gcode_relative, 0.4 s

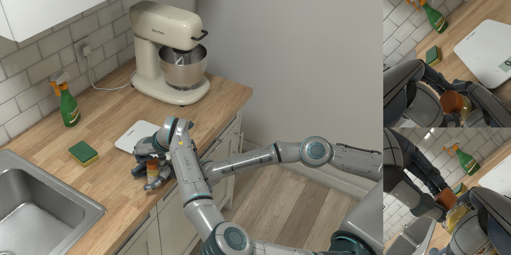R 668 346 50, 10 99 -9, 99 -10 8, 61, tips 15 7 122, 21 81 123, 4 85 123, -12 88 120, -28 86 105. L 660 304 97, 0 0 -100, -96 -28 0, 31, tips 15 -20 122, 24 -67 123, 7 -67 123, -8 -29 64, -17 -31 57. Camera -21 738 945, 56 -50 -66, -66 -75 0

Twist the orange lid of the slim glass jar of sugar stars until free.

T1 G91 G1 X0.0 Y0.0 Z0.0 A0.0 B0.0 C0.0 S48.1
T1 M100 (thumb) 0.1 6.1 0.1
T1 M100 (index) -0.1 -4.8 0.0
T1 M100 (middle) 0.0 -6.2 0.1
T1 M100 (ring) 0.1 -5.0 0.0
T1 M100 (little) -0.1 -1.0 0.7
T2 G91 G1 X0.0 Y0.0 Z0.0 A0.0 B0.0 C0.0 S16.1
